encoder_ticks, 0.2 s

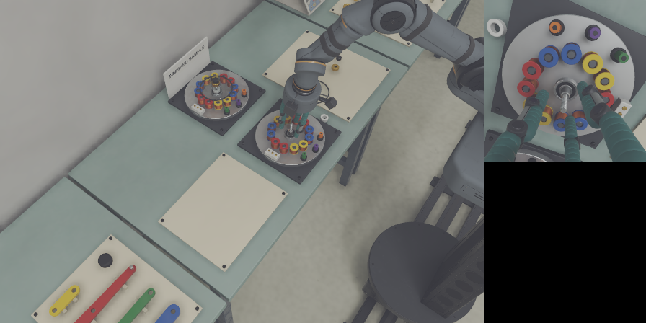R joints 12 -43 51 96 -18 32 -34, 592 169 927, 12 -2 -99, -90 42 -12, 47. Torso joints 868. Base. Camera 176 924 2035, 35 -42 -84, -79 -61 -2
2188,1553,2630,3144,1844,2410,1665,47,868,0,0,2048

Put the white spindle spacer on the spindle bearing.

2190,1559,2570,3158,1842,2466,1629,42,868,0,0,2048
